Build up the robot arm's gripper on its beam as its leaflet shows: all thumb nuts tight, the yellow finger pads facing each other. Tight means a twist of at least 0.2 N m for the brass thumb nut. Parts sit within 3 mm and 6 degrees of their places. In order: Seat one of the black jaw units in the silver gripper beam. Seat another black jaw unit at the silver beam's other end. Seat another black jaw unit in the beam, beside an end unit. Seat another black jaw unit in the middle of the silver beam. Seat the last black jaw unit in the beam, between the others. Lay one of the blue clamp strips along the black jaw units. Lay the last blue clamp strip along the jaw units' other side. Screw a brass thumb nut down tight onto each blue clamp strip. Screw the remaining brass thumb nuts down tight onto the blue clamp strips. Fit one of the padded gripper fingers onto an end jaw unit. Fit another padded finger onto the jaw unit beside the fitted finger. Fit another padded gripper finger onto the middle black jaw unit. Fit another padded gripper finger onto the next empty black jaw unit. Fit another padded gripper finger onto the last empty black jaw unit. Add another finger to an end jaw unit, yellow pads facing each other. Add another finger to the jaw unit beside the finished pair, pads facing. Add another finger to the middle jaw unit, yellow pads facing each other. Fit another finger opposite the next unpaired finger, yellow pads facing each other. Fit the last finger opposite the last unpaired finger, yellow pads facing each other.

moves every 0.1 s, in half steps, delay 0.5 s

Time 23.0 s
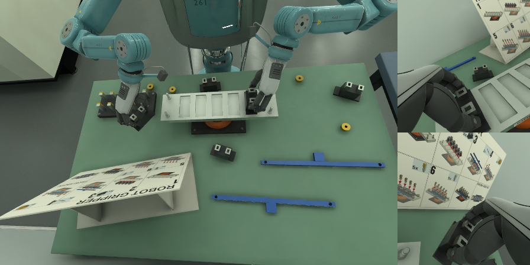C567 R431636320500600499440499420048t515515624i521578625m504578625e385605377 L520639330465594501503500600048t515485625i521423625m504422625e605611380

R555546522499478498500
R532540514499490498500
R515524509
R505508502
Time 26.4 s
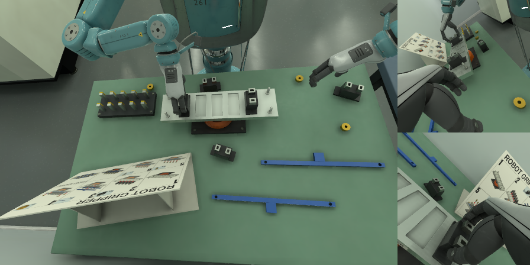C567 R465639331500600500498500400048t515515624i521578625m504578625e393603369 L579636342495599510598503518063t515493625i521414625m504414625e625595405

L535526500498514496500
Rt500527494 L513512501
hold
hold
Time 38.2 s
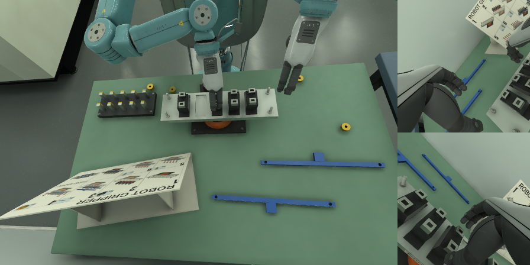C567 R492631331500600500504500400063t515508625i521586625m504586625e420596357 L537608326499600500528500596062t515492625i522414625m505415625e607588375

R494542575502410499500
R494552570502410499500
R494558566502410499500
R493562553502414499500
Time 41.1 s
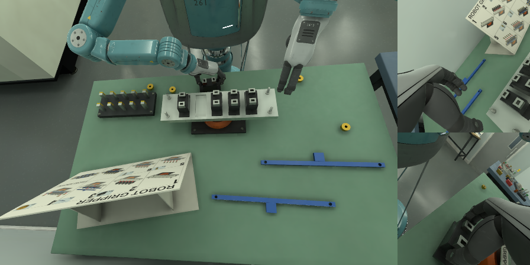C567 R486660363500600500600500508052t515513625i521580625m504580625e392610373 L537608326500600500528500596062t515492625i522414625m505415625e607588375

R502472499
R502462499500502500500
R498448495500512500500
R494440485500526500500
R486434478500550500500
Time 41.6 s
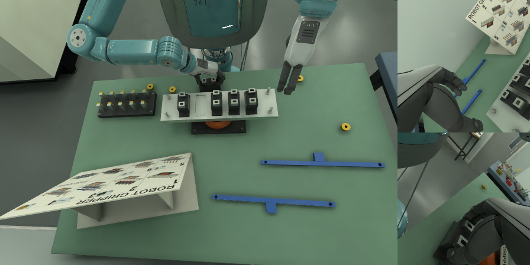C567 R485659363500600500600500508049t515515624i521578625m504579625e392610373 L537608326500600500528500596062t515492625i522414625m505415625e607588375

R480428469500572500500
R474426461500584500500
R471430454500590500500
R471440445500592500500
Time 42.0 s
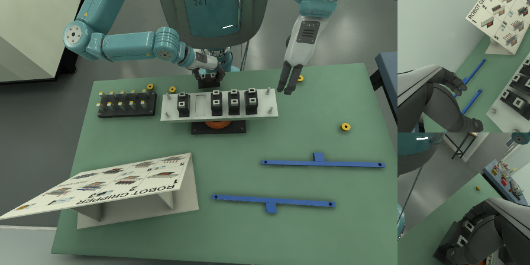C567 R485650362500600500600500502048t515515625i521578626m504578625e391606372 L537608326500600500528500596062t515492625i522414625m505415625e607588375

R476452436500592500500e527470473
R489470426500592500500e548476461
R500486421500590500500e566488456
R509512431500580500500e572504460
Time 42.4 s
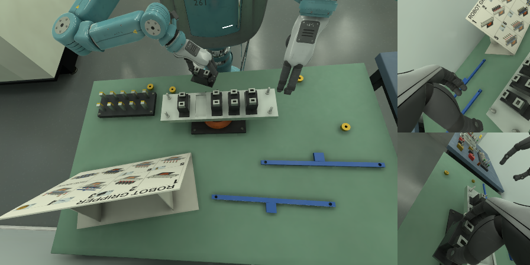C567 R481636355500600500588500453048t516515625i521578626m504578625e388600372 L537608326500600500528500596062t515492625i522414625m505415625e607588375

R512536447500566500500e568518470
R508548468500544500500e546524484
R505548487501524502500
R503530497
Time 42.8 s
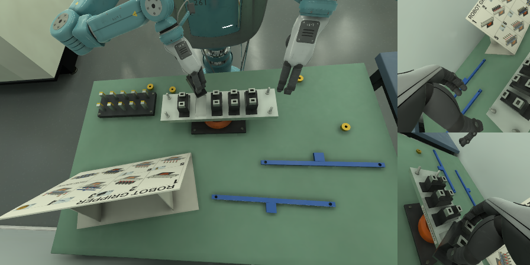C567 R477627341500600500540500409048t516515625i521578626m504578625e393594368 L537608326500600500528500596062t515492625i522414625m505415625e607588375

R502512499498502501500
R500502500
hold
hold
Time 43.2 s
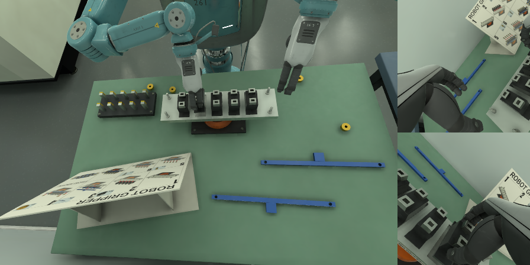C567 R478634331501600500500500400048t516515625i521578626m504578625e405597362 L537608326500600500528500596062t515492625i522414625m505415625e607588375

R500502500500498500500
R500504500
R500506500500498500500
R500506500
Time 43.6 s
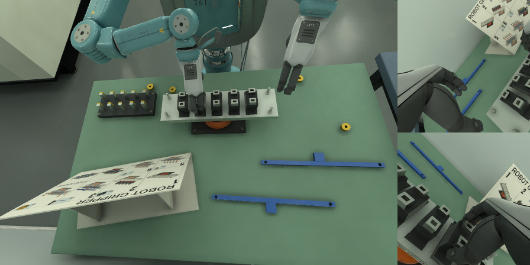C567 R479637331500600500498500400048t516515625i521578626m504578625e406599361 L537608326500600500528500596062t515492625i522414625m505415625e607588375

R500506500t501527494
R500504500
hold
hold
R498500501
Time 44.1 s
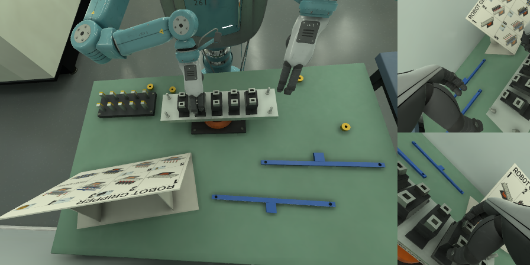C567 R479638331500600500499500400048t516515625i521578626m504578625e406600362 L537608326500600500528500596062t515492625i522414625m505415625e607588375

hold
hold
R500502500t500514498i500491499m500495499 L512488488500494500500t500495500i499506500m500506500
R500504500t499500500i500499500m500499500 L523478472500484500500t500490500i499511500m500510500
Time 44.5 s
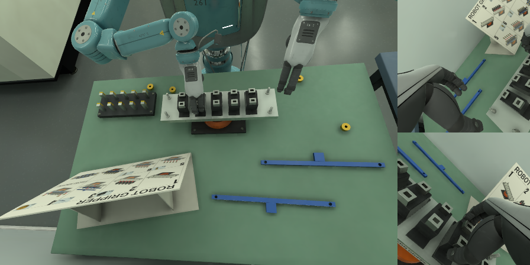C567 R479639331500600500499500400048t515515625i521578626m504578625e406600362 L537608326500600500528500596062t515492625i522414625m505415625e607588375

Rt500499500i500501500m500501500 L535486456500466500500t500494500i500504500m500502500
Rt500499500i500502500m500502500 L543506444500446500500t499500500i500501500m500501500
R500496500t500499500i500502500m500502500 L550536434499430498500t500497500i500503500m500503500
R500490500t500498500i500503500m500503500 L551562432499418498500t500493499i500506499m500504499e472514477
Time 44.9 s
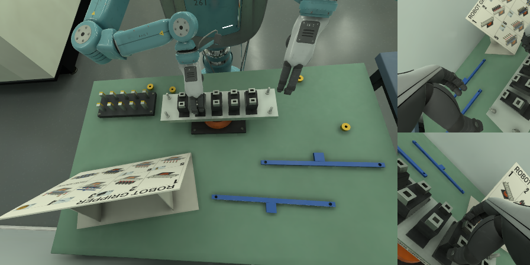C567 R478639331500600500499500400048t515515625i521578626m504578625e406600362 L537608326500600500528500596062t515492625i522414625m505415625e607588375

R500478500t500493500i500506500m500506500 L548582435500414500500t501483497i500512498m500506499
R500464500t500495500i500505500m500505500 L546592440500412500500t499500500i500501500m499500500
R497446499500496500500t500497500 L546600445499412498500t499504501i500497501m500500501
R488436499500492500500 L547604449499412498500
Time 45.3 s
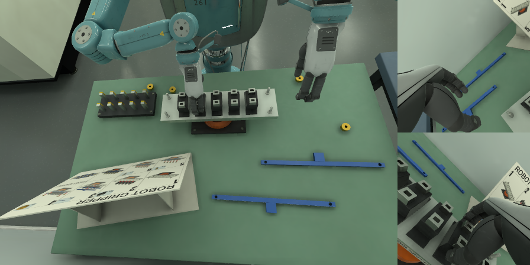C567 R479640331500600500499500400053t515512625i521580626m504580626e406601362 L545607316499600500498500600050t515486625i521421625m505420625e606586373

R472436497500488500500t500501500 L548604450499414498500
R454442494500486500500 L549600452499416498500e428534471
R429446492500482500500 L547592458499424498500e426524471
R406450491500478500500 L545578463497436497500
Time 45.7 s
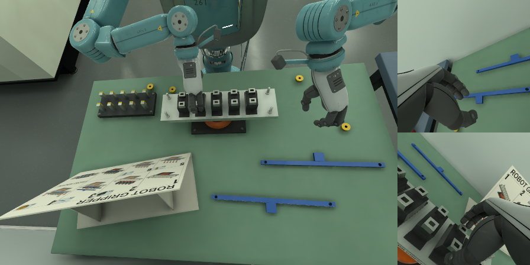C567 R478634331500600500499500400064t515507625i521586626m504586626e406598361 L555624303499600501441499581035t515477624i521428625m504425625e599591368

R400450492500478500500e408472564 L535562471497458497500
R409452492502480499500 L528546479499476498500
R429460497 L517526488
R449472498501496502500
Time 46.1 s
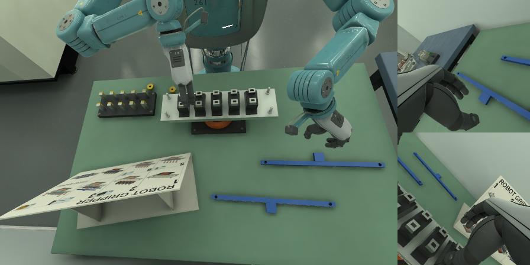C567 R473622330500600499507499400064t515508625i521586626m504586626e400592363 L564642294499600501408499539041t515481625i521425625m505424626e586600362

R474484501 L501502497
R491494500
hold
hold
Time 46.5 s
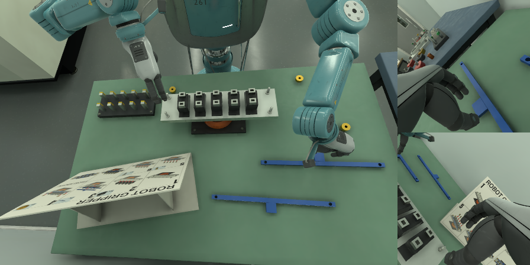C567 R452611328501600500523500403063t515508625i521586626m504586626e382587375 L573656288500600501400500505041t515481625i521425625m505424626e573602358

hold
L500518500
L499536498t500496500i500503500m500503500
R500502500 L497544499t500494500i500505500m500505500
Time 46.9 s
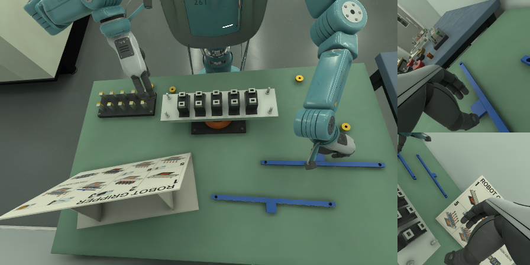C567 R447608328500600500524500403063t515508625i521586626m504586626e378585379 L573657287500600500400500505041t515481625i521425625m505424626e572602357

L499538498t500494500i500505500m500506500
L500524500498500501500t500495500i500505500m500506500
L500508500t500495500i500505500m500506500
Lt501495500i500505500m500501500
Lt501494498i500504499m500502499
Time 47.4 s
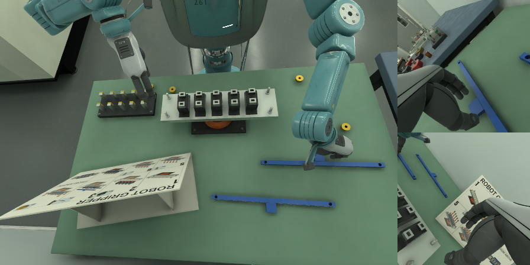C567 R447608328500600500524500403063t515508625i521586626m504586626e378585379 L573660287500600500400500505040t515480625i521426625m505425626e570604357

Lt502481494i500511496m500506497
Lt503470489i499519493m500511496
Lt504467487i499521492m500512495
Lm500512496
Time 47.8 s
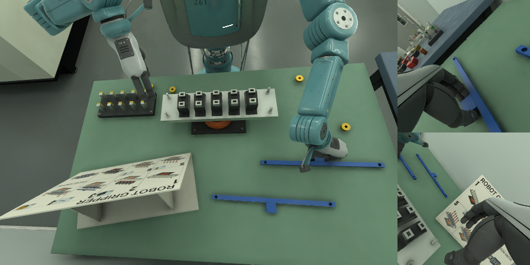C567 R447608328500600500524500403063t515508625i521586626m504586626e378585379 L573665287500600500400500505028t515475625i521432626m505432626e569606358

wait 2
L502498499
L502492499
L500486500
L500480500
L500474500
L497470499
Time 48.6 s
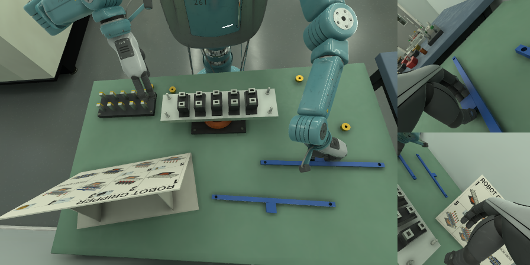C567 R447608328500600500524500403063t515508625i521586626m504586626e378585379 L573665287500600500400500505024t515472624i521434625m504433625e569606358

L496466500500504500500
L493460499500508500500
L490454498500516500500
L484452498500524500500
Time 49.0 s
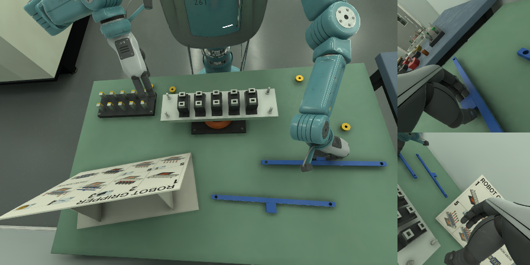C567 R447608328500600500524500403063t515508625i521586626m504586626e378585379 L573663287500600500400500505024t515472624i521433625m504433625e570605358

L482452499500532500500
L480454500500536500500e537480505
L478460501500538500500
L478462499500538500500
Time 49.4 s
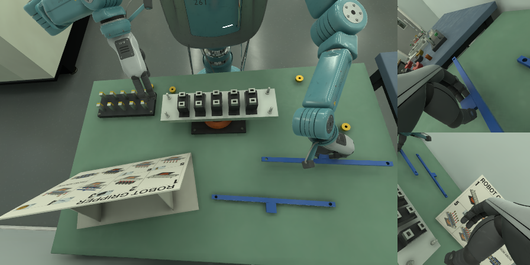C567 R447608328500600500524500403063t515508625i521586626m504586626e378585379 L572655287500600500400500509024t515472624i521433625m504433625e572603358

L478464499500538500500
L478464499500538500500t503468487i499521493
L476466500500538500500
L474468501501538502500
